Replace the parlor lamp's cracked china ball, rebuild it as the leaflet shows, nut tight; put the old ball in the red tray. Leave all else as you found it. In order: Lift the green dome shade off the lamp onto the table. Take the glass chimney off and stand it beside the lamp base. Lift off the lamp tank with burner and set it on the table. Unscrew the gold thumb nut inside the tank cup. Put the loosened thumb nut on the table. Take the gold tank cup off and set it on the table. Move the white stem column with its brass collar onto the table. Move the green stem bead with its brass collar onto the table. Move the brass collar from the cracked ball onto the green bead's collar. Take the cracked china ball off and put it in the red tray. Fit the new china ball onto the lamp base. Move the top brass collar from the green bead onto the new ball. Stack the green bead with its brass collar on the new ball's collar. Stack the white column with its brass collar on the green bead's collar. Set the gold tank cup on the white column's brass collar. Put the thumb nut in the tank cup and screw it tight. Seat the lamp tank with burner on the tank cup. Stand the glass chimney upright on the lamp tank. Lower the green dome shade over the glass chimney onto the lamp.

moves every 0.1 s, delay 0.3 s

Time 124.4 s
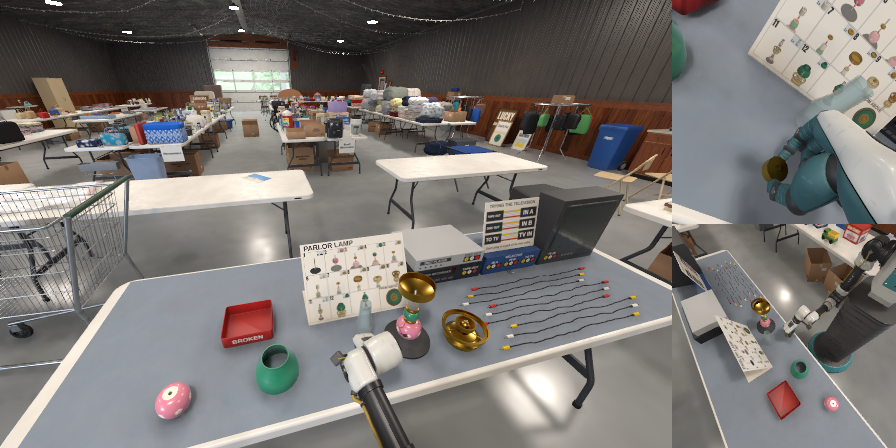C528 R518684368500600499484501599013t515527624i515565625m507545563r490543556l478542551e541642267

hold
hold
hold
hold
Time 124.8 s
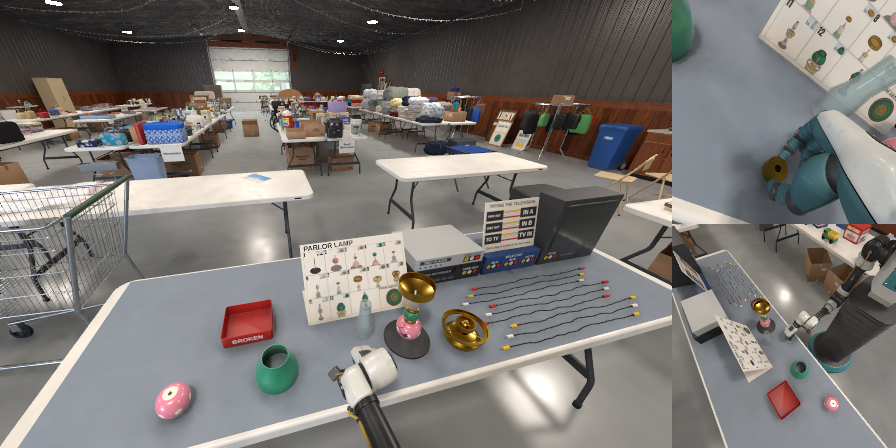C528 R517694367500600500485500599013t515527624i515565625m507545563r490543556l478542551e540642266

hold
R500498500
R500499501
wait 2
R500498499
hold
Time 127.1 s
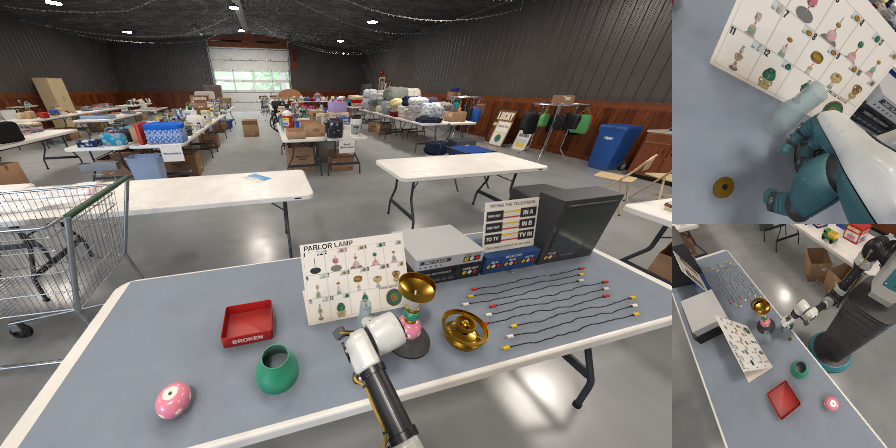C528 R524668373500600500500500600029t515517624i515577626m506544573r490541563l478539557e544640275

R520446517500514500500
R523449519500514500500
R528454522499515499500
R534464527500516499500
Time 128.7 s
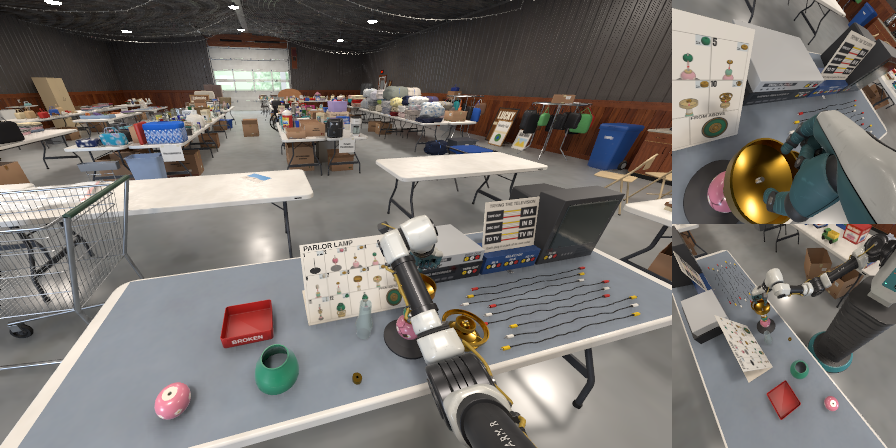C528 R561626404500600500560500580029t515517624i515577626m506543574r490541566l479539560e552613312

hold
Rt500499501i500503500
Rt500487501i500517498m500502508r500499505l500500501
Rt500469497i503530494m498526534r498509529l500500516
Rt500457487i505544484m498565538r496544548l496520540
Rt500462483i505533486m498580521r496582534l492562538
Rt500477485i504521488m500557501r498577509l489583507
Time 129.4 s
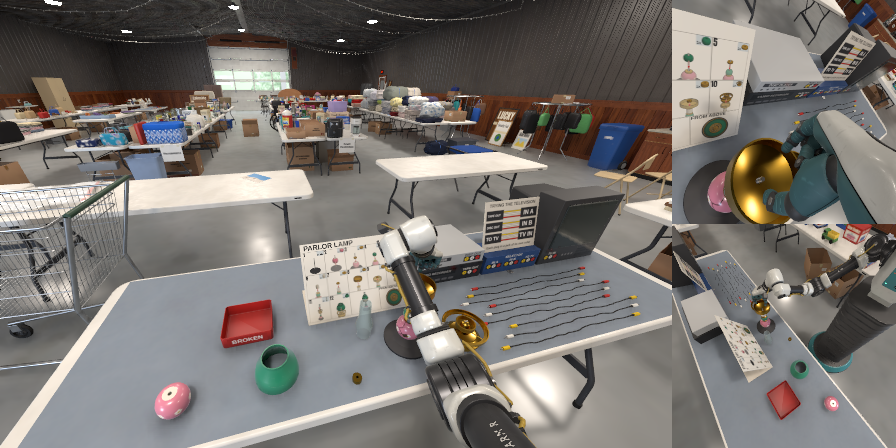C528 R561626404500600500559500580031t515515625i515579625m506543575r490541566l479539560e552613312

Ri502508494m500525494r502543492l492562485
Rt501497496m500510495r502516492l499528480
Rm500505497r501507495
R499502498t500504504i500496504m500497504r501497503l503497503
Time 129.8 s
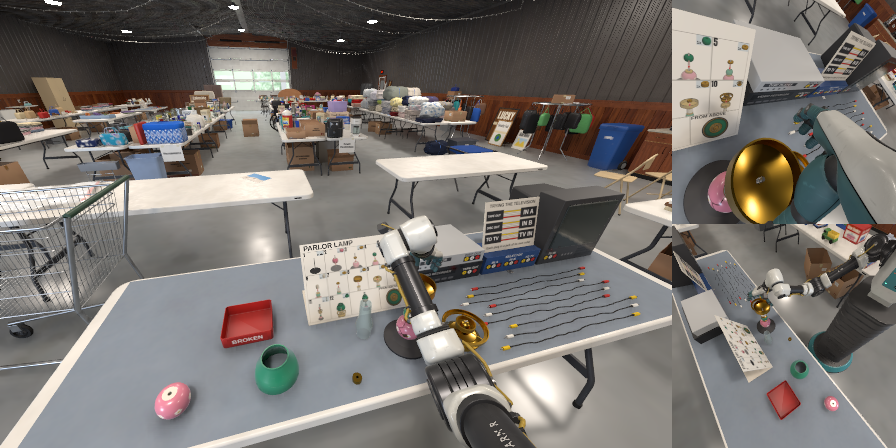C528 R561626404500600500559500580096t515467610i520626610m504621612r486614613l470596604e552613312

R499508498m500496504r500496504
R499516498i500496504m500495504r500496504
R500522498t500504503i500495504m500495503r500496503
R500523498t500504503i500495504m500496503l500501499
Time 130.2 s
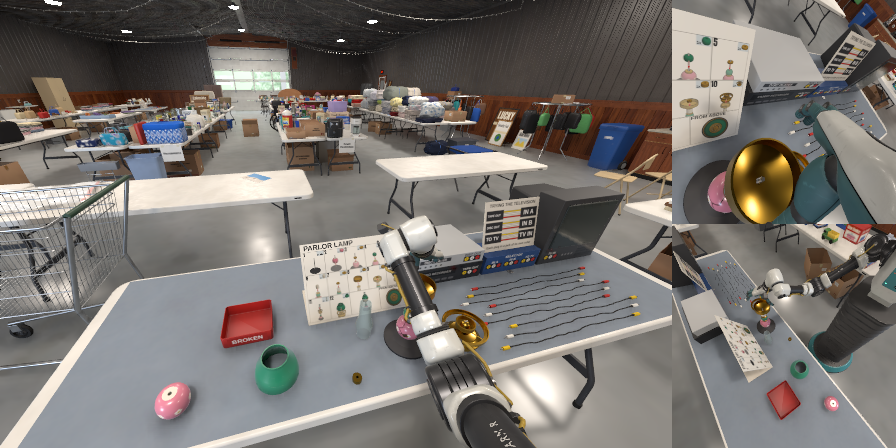C528 R561626404500600500559500580096t515464607i521629608m504629609r487629606l470621588e552614312

R500520498t500504503
R500513499t500501500i500499501m500501500
Rt500503501i500497501m500499500
Rt500499499i500499500m501500500
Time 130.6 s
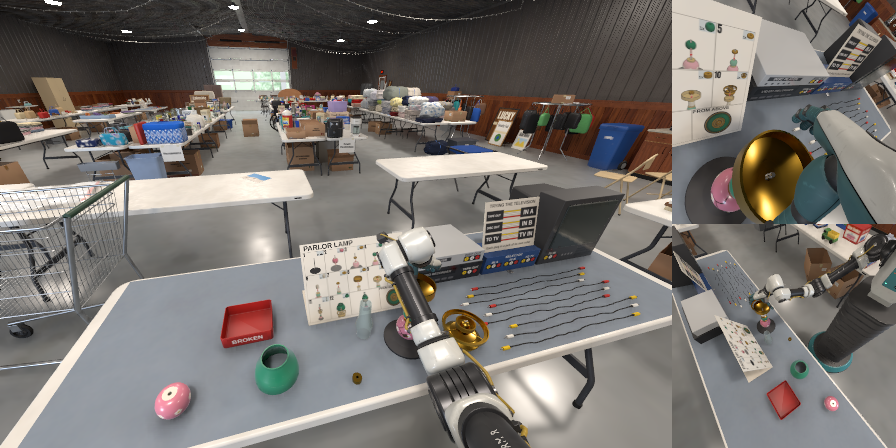C528 R561635404500600500559500580096t515470612i521622614m504622615r488622611l472617593e553617309

Rt500503502i500497501m500499501
Rt500506504i500496502m500498501
Rt500508504m500497501
Rt500506503i500497502m500497501
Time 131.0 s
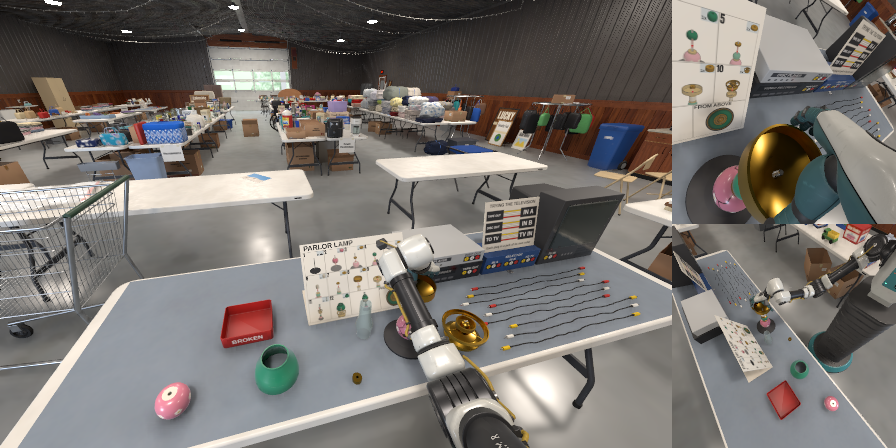C528 R561639404500600500559500580096t515472613i521619615m504621615r488622612l472617592e553618308

Rt500495497i500505498m500502500
hold
R500497499
hold
hold
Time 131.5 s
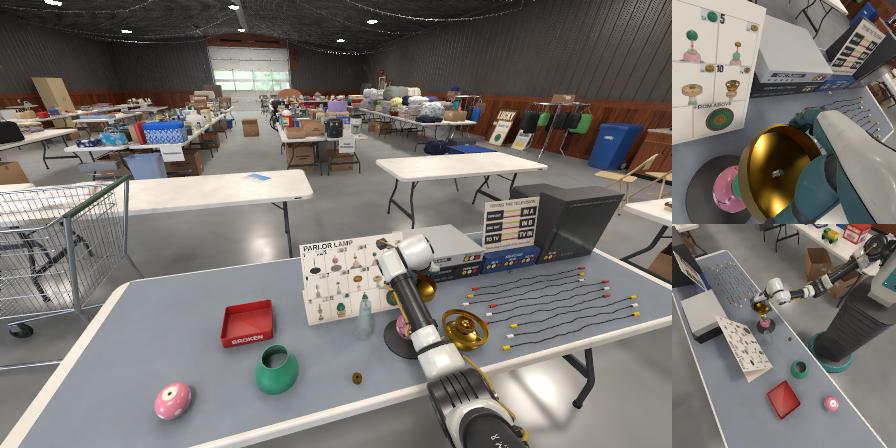C528 R561639404500600500559500580096t515479617i521616617m504619617r488622612l472617592e553618308

R499498498
Rt500503502i500494504m500494504r500496503l500495505
Rt500505503
Ri500494504m500494504r500496503l500495504
Rt500503502i500495503m500495503r500496503l500492506
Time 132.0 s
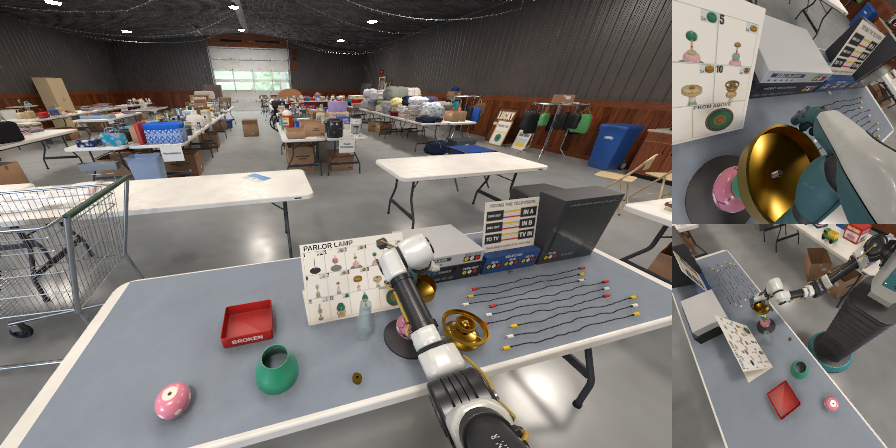C528 R562638404500600500559500580096t515473614i521621615m504621616r488622612l472617592e553618308

Ri500495503m500495503r500496503l500491506
Rt500502501i500495503m500495503r500496503
Rt500503502i501500500m500495503r500495503l500496502
Rt500504502i500501499m500495502r500495503l500496502
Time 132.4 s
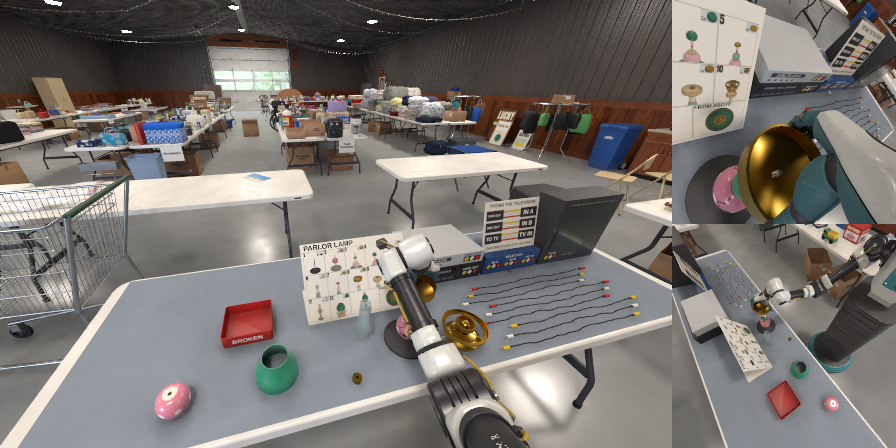C528 R562638404500600500559500580096t515478617i521614620m504614621r488617616l472608600e553618308

Rt500504502m500494501r500495503l500498501
Rt500505503m500499500r500495502l500502499
Rt500503501i500498501m500499500r500495501l500504498
Rt500507502i500495502m500497501
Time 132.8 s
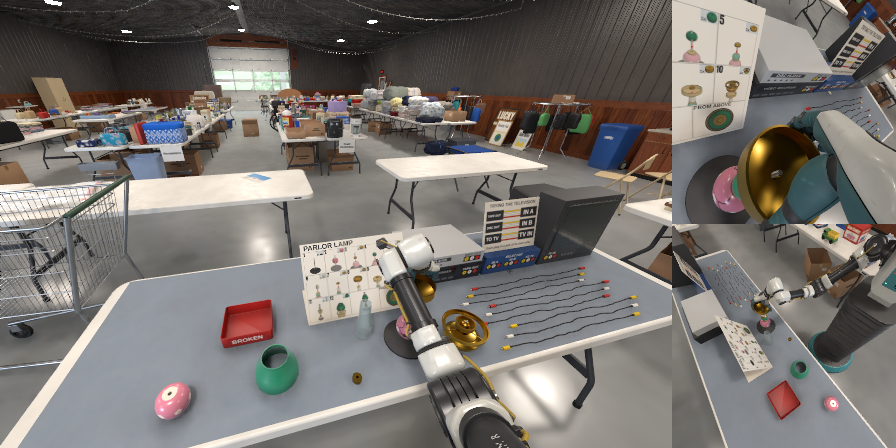C528 R562638404500600500559500580096t515482620i521612620m504608625r488610620l472599605e553618308

hold
Rt500506502m500495501r500498501
Ri500496502m500494501r500497501
Rt499504501
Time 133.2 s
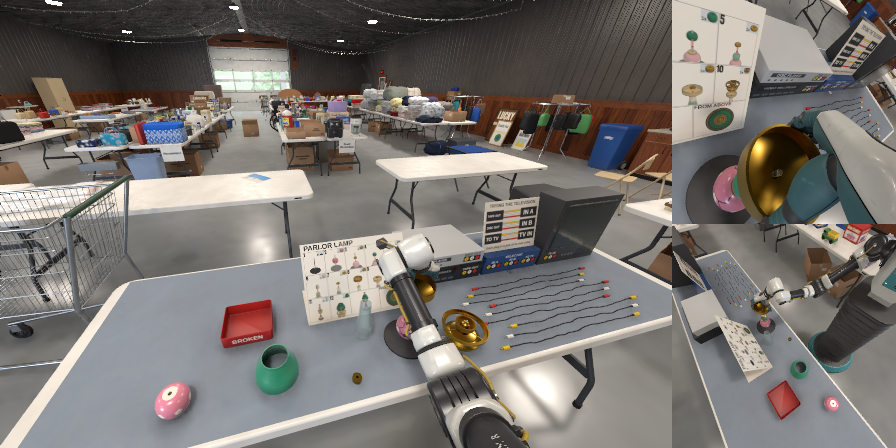C528 R561638404500600500559500580096t515484621i521611621m504608625r488605621l472603603e553618308

Rr500498500
hold
R500493499
R500483499
R498471499
R494463497501499500500
R485469495500497500500t497503501r501497501
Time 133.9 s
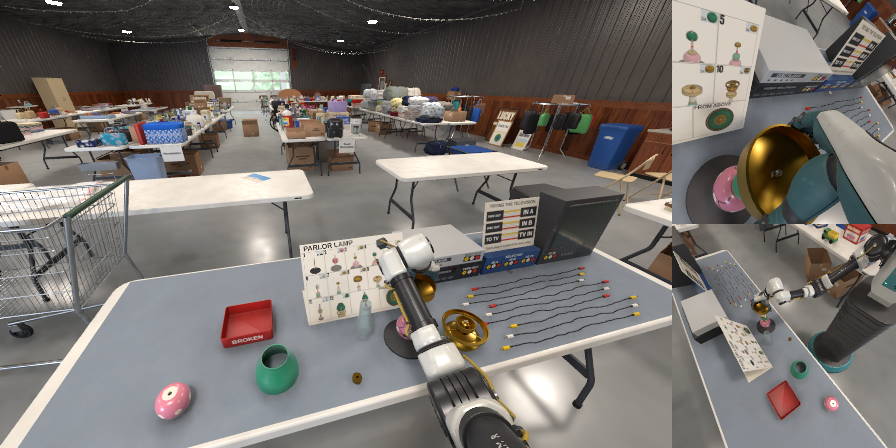C528 R562638404500600500559500580096t516485621i521612621m504608625r487605621l472603603e553617308

R473484493500493500500
R460502491500490500500
R451514489500488500500
R446519488500487500500
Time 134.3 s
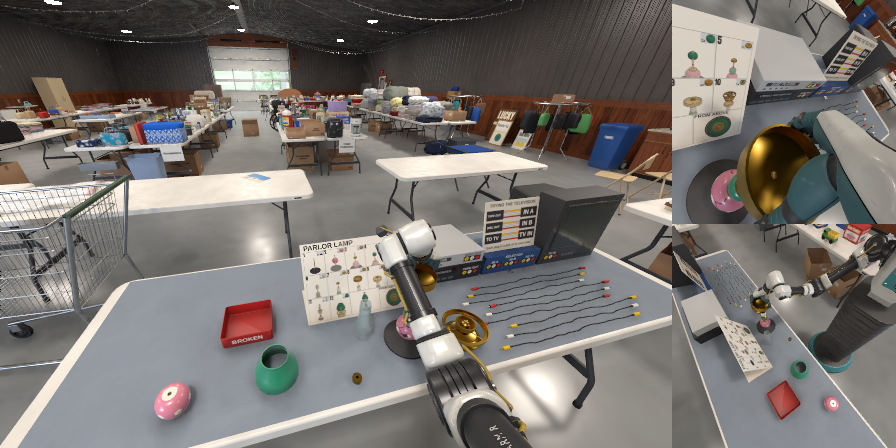C528 R560628403500600500559500581096t516485621i521612621m504608625r487605621l472603603e552615311

R445521488500486500500
R445521488500486500500
R445522488500486500500
R446523488500486500500
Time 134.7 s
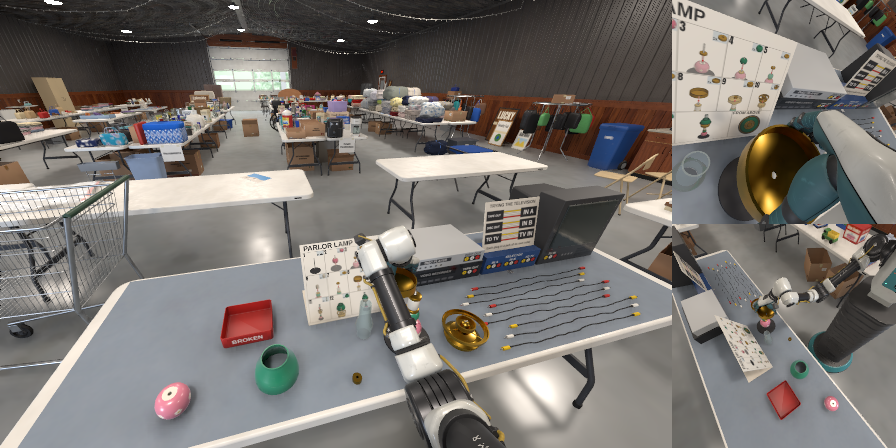C528 R542631400500600500545500589096t514483621i521611621m504608625r488605622l472603603e542620307

R448526488500486500500
R452532489500485500500
R456538490500485501500t500505501i499496501r501498501
R464545491500485501500
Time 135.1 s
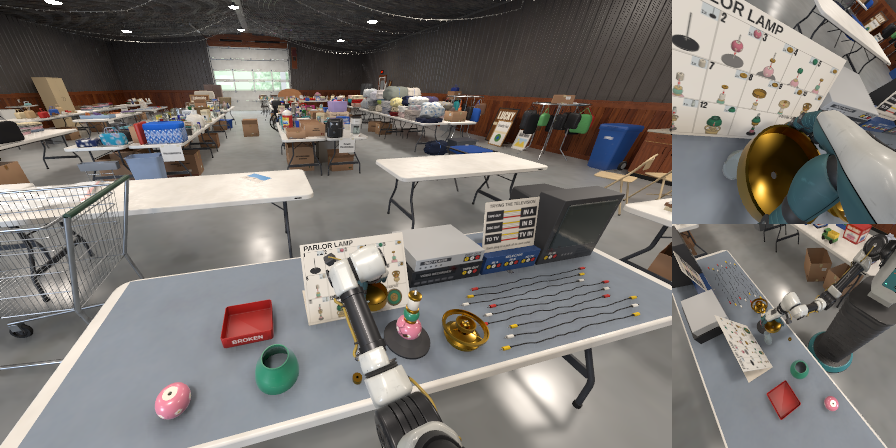C528 R521641396500600500527500596096t514483621i521611621m504608625r488605622l472603603e528625300

R471550493500485500500
R477554494500486500500
R480556495501486500500
R485553496501489501500
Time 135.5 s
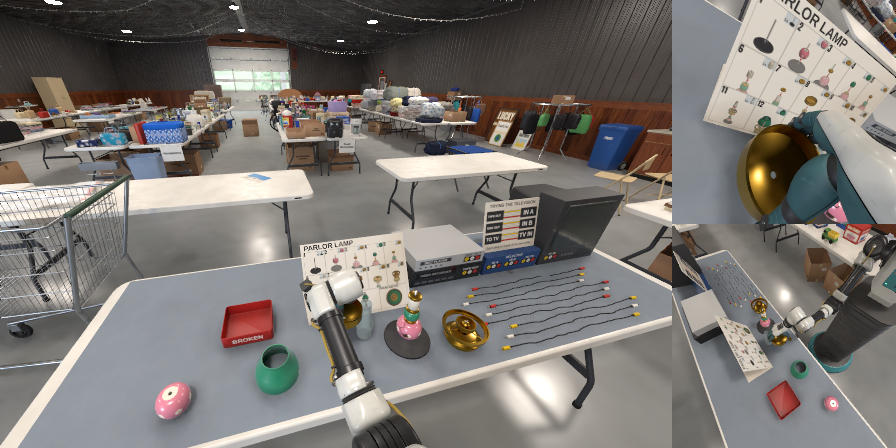C528 R504656392500600500507500600096t515485621i521611621m504608625r488605622l472603603e520629293

R491549497501492501500
R496539498
R499527498t497503500m500494501
R500513499
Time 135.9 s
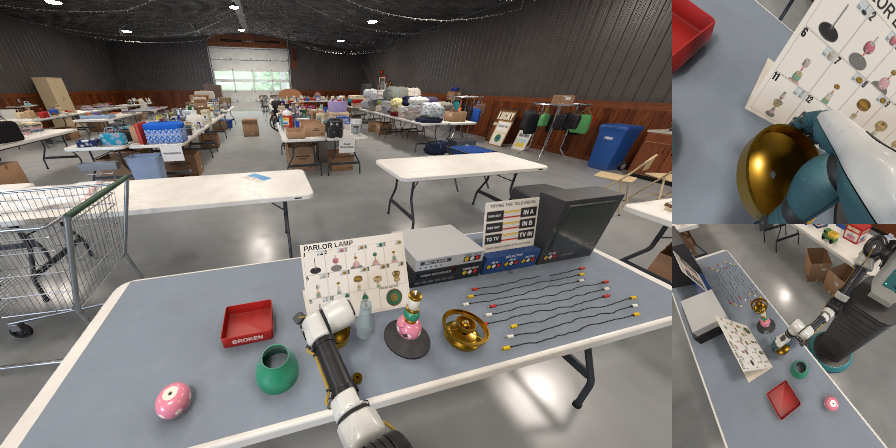C528 R496675391501600500490500600096t516485621i521611621m504608625r488605622l472603603e519631289

R500504499500500500500
hold
R500499499
hold
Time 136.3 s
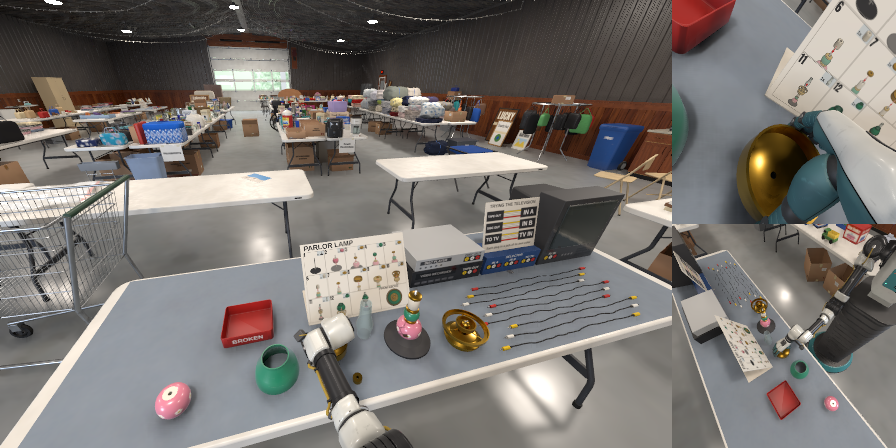C528 R494690390500600500486500599096t515485621i521610621m504608625r488605622l472603603e519630290

hold
R500498499t500503501i500498501m500496501r500499500
Rt500501500i500499500m500499500
R500497499t500499499i500501499m500501499r500501500l500501500
R500494499t499497498i500503498m500503498r500504499l500503498
R500486499t499495498i500506497m500505497r500506497l500504497
R501475499t503489495i500509495m500513492r500512493l499515488
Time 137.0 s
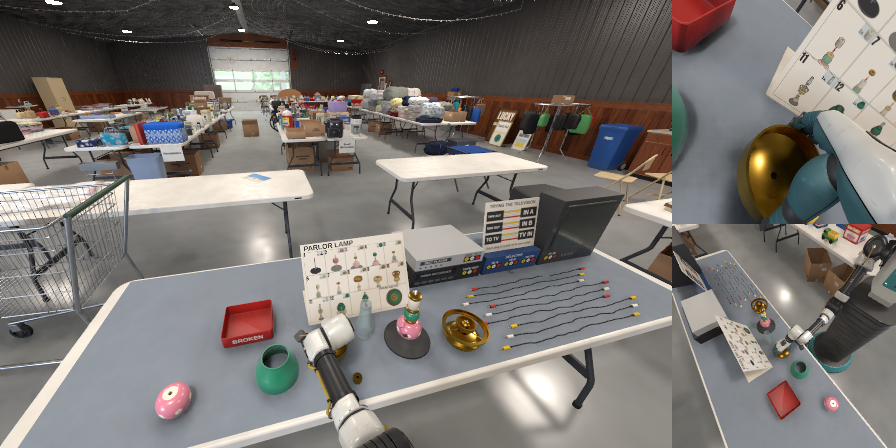C528 R494691390500600500485500599096t515484620i521610621m504608625r488605622l472603603e519630290

R505462503501503503500t503492496
R512452508503507506500t501495497m500507495r500510494
R520448514504511509500t498499498
R525448517504513511500
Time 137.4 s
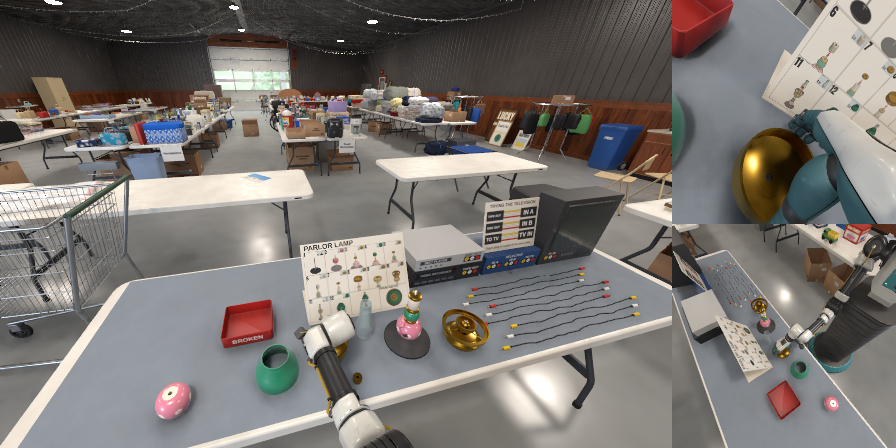C528 R495688390500600500486500599096t514480618i521615619m504612622r488610620l472604602e519631289

R527448519504514512500r500501499l500503497
R527448518505514512500
R526448518505514512500
R526448518505514512500
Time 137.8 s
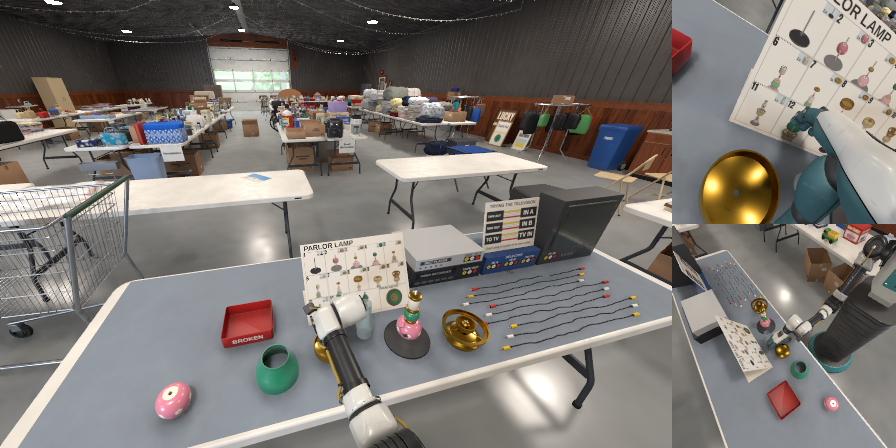C528 R501668396489599505499495600096t515474615i521620615m504621616r488621613l472615594e525631291

R527450517505514512500
R529454514505514513500
R532462510505515513500
R536471506505515513500
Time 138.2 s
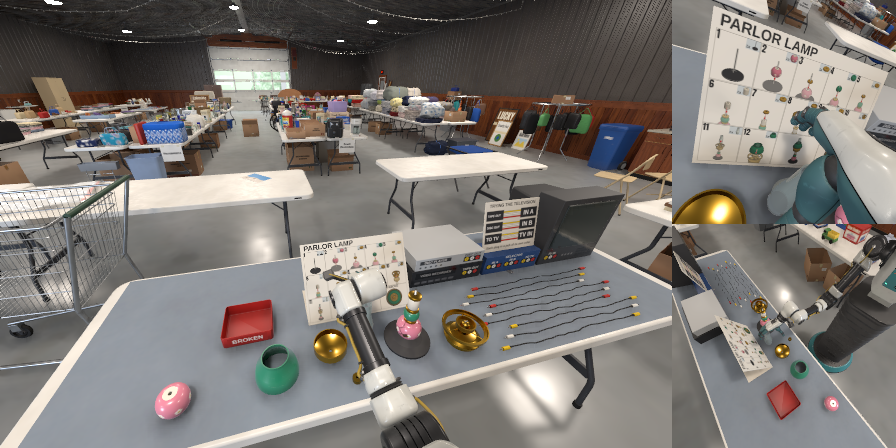C528 R511648404475596515519489598096t515474615i521620615m504621616r488622612l472616594e533629297

R540485499505515512500
R544494493506514512500
R548506487506514512500
R549514483505514513500
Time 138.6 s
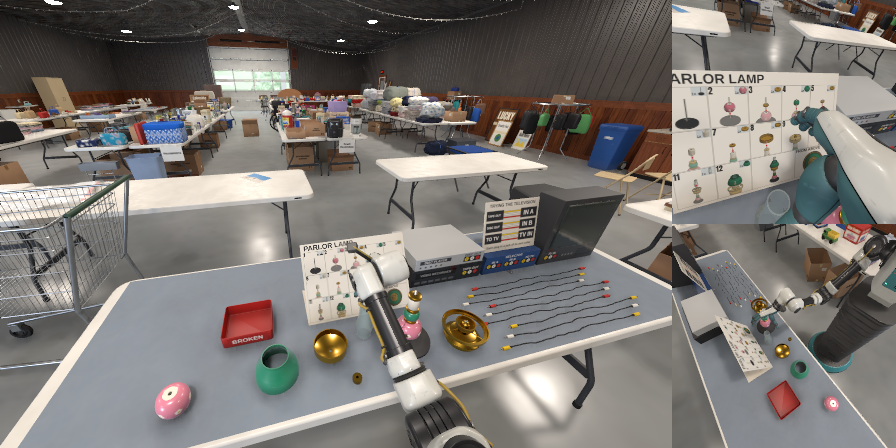C528 R523633409463589528540489591096t515474615i521620615m504621616r488622612l472616594e544626300

R550519480505514513500
R551521479505514513500
R550521479505514512500
R547520481504513511500
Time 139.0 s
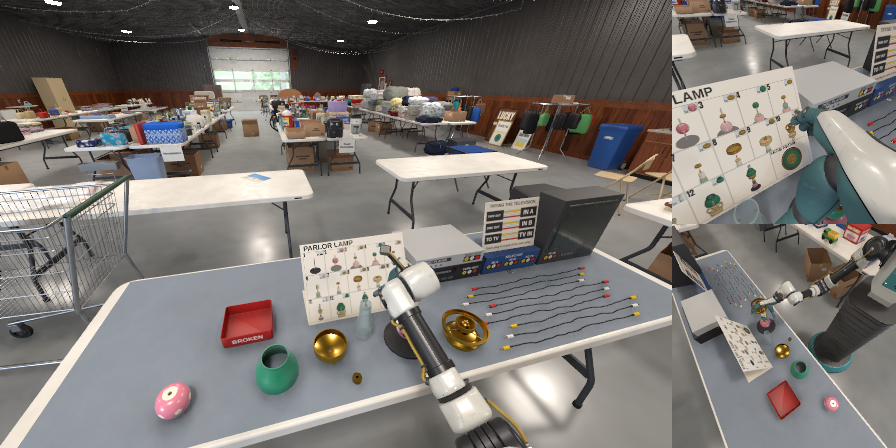C528 R541634406456579542559490580096t515474615i521620615m504621616r488622612l472616594e564628291

R536515485504510509500
R525510489503507507500
R513506494
R505502498500502501500
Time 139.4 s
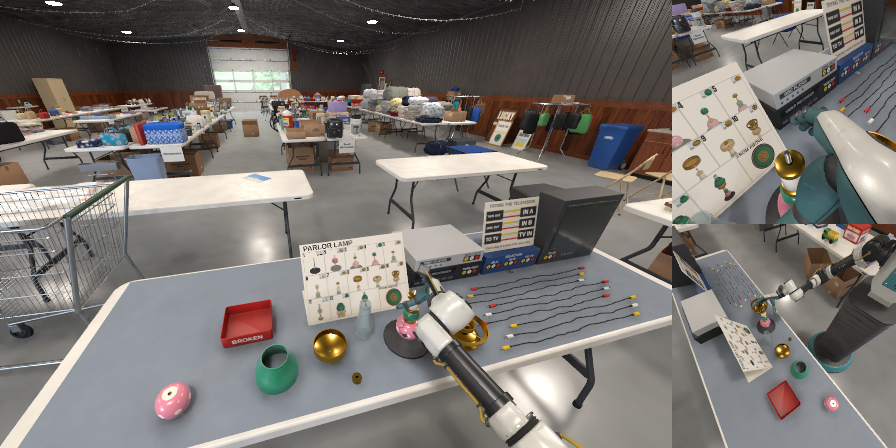C528 R561643399453569555574497567096t515474615i521620615m504621616r488622612l472616594e586623278

hold
hold
hold
hold
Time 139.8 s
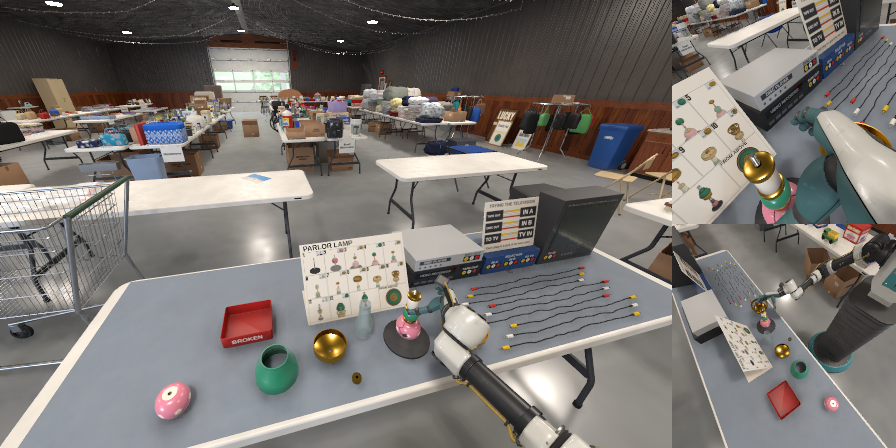C528 R568646396452564560578500563096t515474615i521620615m504621616r488622612l472616594e592619274

hold
R499499500
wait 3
Rt501499500m500499500
Rt500502502i498496503m500483503r500492503l499501499
Rt502506505i496491506m500446494r500459504l501480511
Rt501511507i495487507m501432473r501426479l504443507
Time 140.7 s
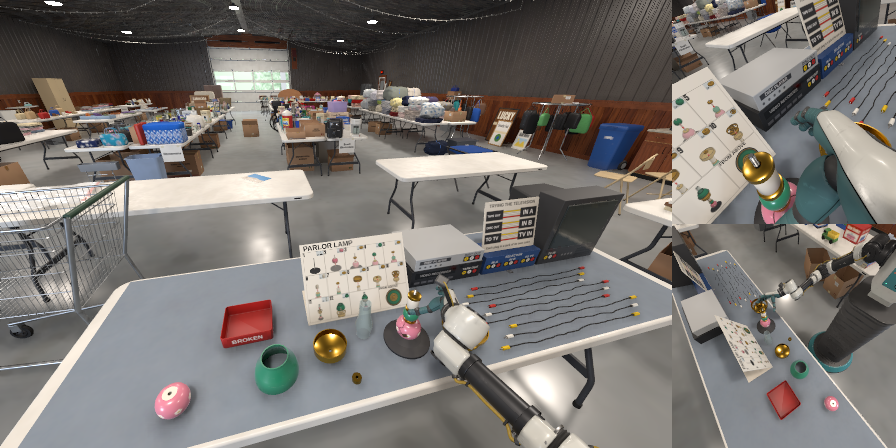C528 R568646396452564560578500562096t515474615i521620615m504621616r488622612l472616594e592620274

Rt502511506i497489505m502447460r502433455l507427480
Ri498494503r502465457l505450457
Rt499504502r501492477l503481463
Rm501498493l501498482
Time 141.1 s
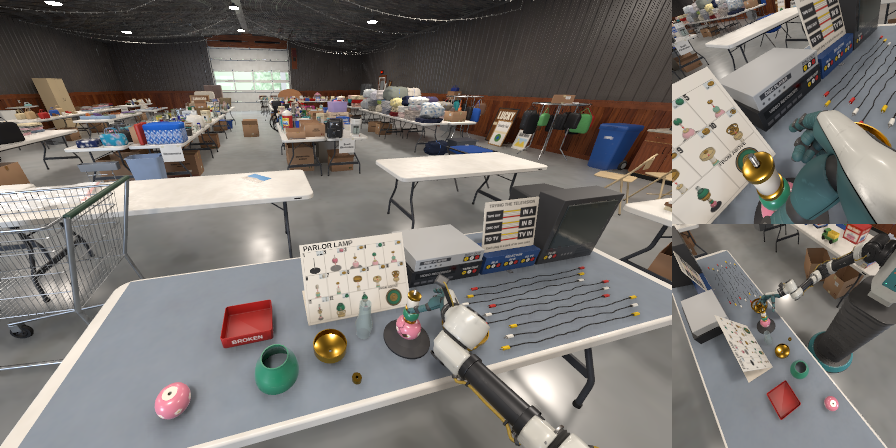C528 R568646396452564560578500562096t516480619i517612621m504568609r488575614l474590606e592620274

Rr500500498l501500497
R496502503t499513502i500488502r500500495l500500497
R492508509t500514502
R488513514t500514501i500487501
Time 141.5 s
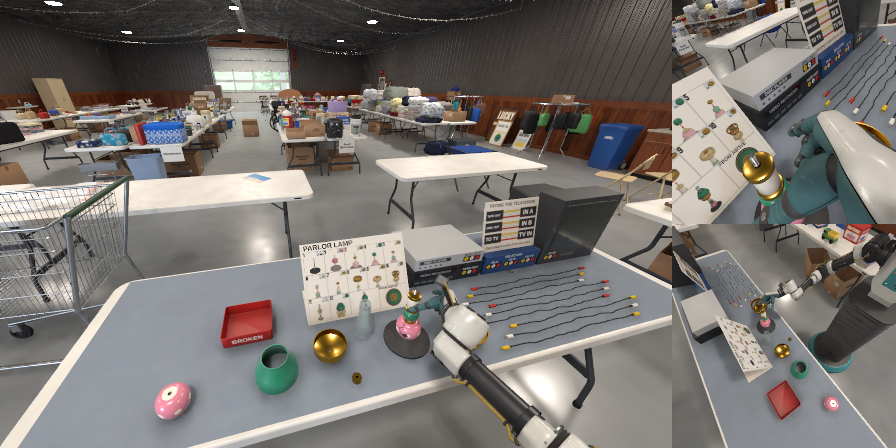C528 R568646396452564560578500562073t516487623i515606623m506544576r490540571l479539562e592620274

R486514516i500489500
R488511512i500490500
Ri500496500
Rt500501498i500498500
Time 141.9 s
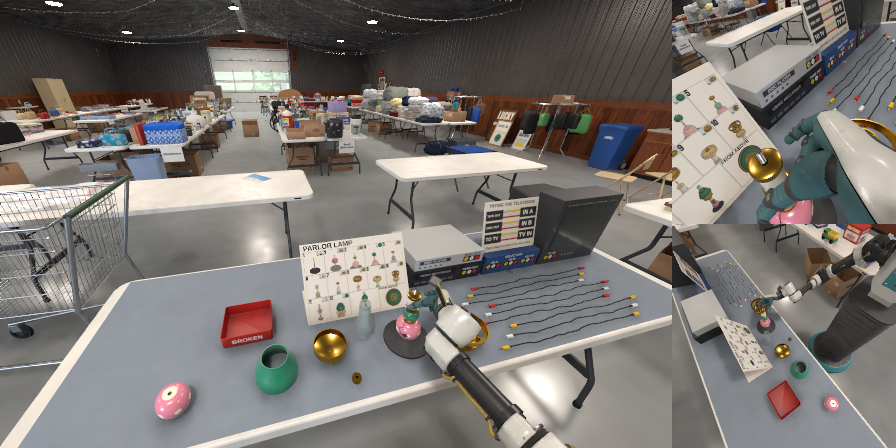C528 R565650400452564560578500562051t515501625i515592626m507544575r490540566l479539560e585624276

R500498499t500497500i500498500
Rt500503500i500492499m500500498r500500498l500501498
Rt500504500i500499500m500500499r501500500l500500499
Rt500503500i500502500
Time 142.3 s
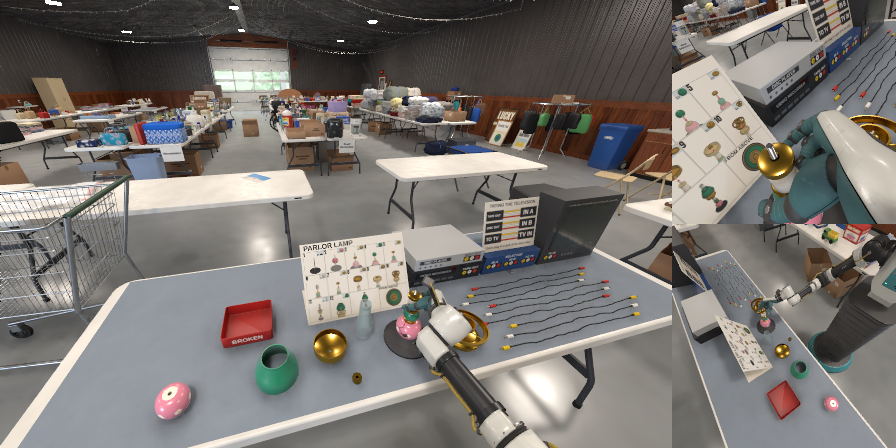C528 R563652402452564560578500562044t515505625i515584626m507544575r490540566l479539560e579627278

Rt500507499i500498500r500500501
Rt500510500i500488500
Rt500510500
Rt500511500i500489500
Rt500510500i500495500
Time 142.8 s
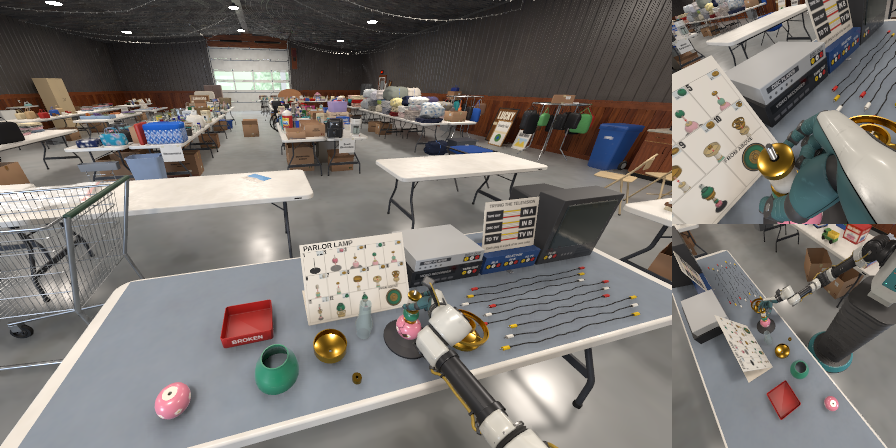C528 R563652403452564560578500562041t515507625i515582625m507544574r491540566l478539559e579627278

Rt500506500i500499500
Rt500500499i501494498r500500499
Rt501506498i502487497m500500497r500500497l501501498
Rt501513497i502482495
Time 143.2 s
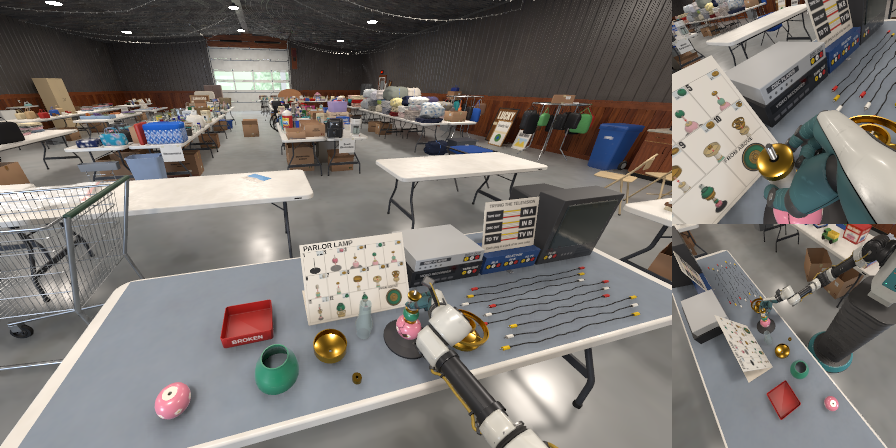C528 R563652403452564560578500562020t515521625i515570626m507544574r490540566l478539559e579627278

Rt501513497m500500497r500500497l501501497
R499496498t501516496i502482495m500500497r500500497
R499488498m500500497r500500497l500500498
R499477498t501515497m500500497r500500497l500500498
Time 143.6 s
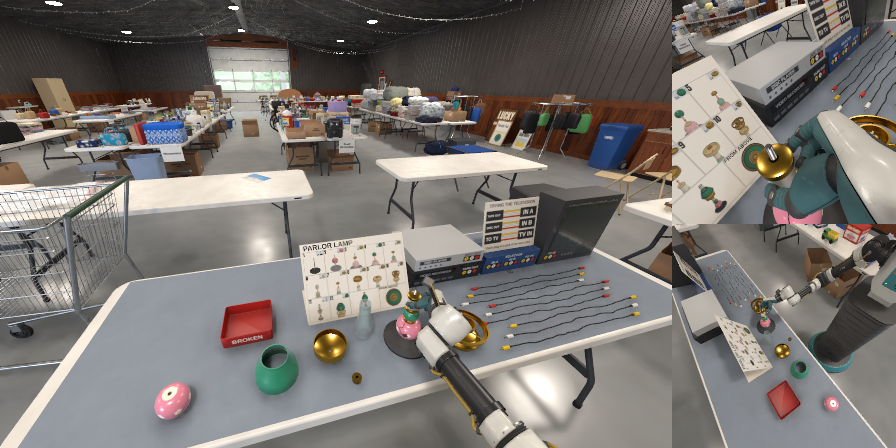C528 R563653403452564560578500562019t516522624i516568625m507544571r490540564l479539557e579627278

R499461499m500500497r500500497l500500498
R499451499
R498447498m500500497r500501498l500501498
R496451497
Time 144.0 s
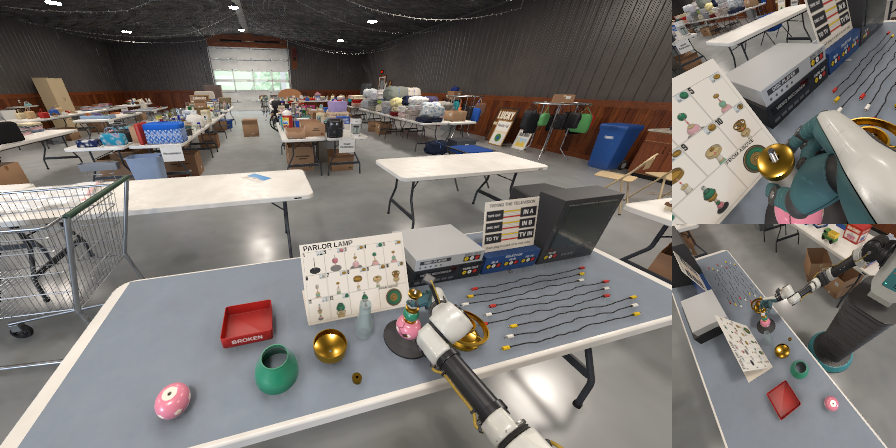C528 R563649402452564560578500562018t515523624i515568625m507544568r490540560l479540555e581626278

R490466495
R483483492t503516496m500501498r500501499l500501499
R473505488
R465520485
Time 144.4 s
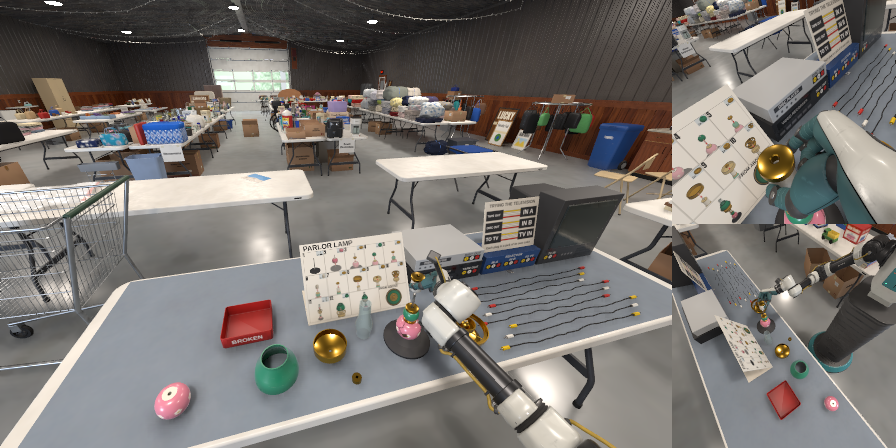C528 R563631402453564560578500562018t514522624i515567625m507544564r490541558l478541552e588619282

R461530484r499501499
R460535484
R464541485
R468546486
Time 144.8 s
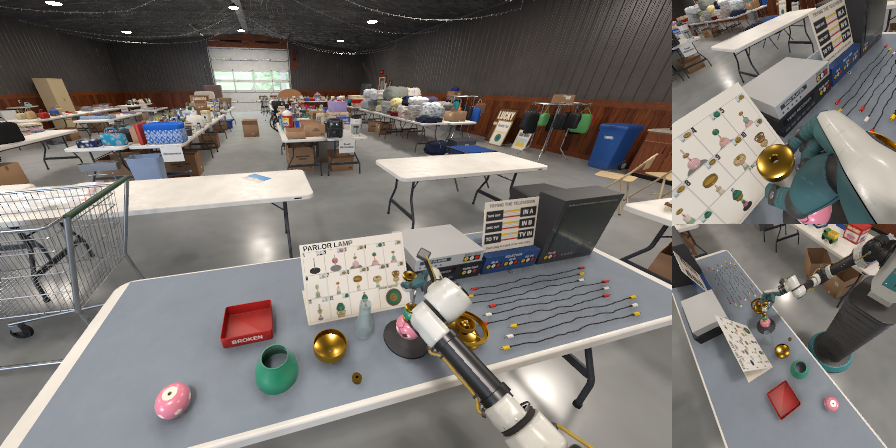C528 R554631398452564560578500562019t515522624i515567625m507545563r490541557l478542551e581625280

R473548488
R476549489
R478551490
R478551490
